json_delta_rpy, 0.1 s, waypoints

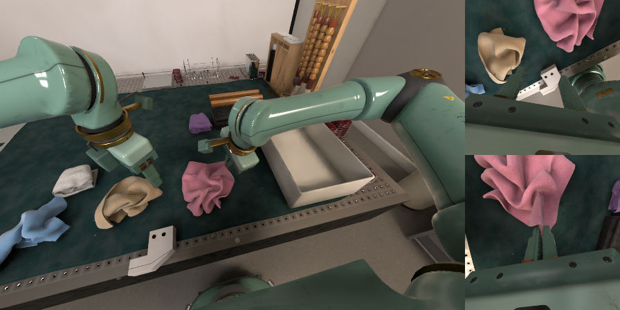R 454 -73 920, 31 16 -94, 90 27 35, 4. L 405 131 995, -1 0 -100, -69 -73 0, 60. Base. Camera 175 -17 1290, 63 -15 -76, -22 -97 0

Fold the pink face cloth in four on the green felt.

{"right": {"position": {"x": 5.2, "y": -16.5, "z": 20.3}, "rotation": {"roll": 0.7, "pitch": 4.6, "yaw": -1.8}, "grip": 0.06}, "left": {"position": {"x": 0.9, "y": 0.0, "z": 0.5}}}
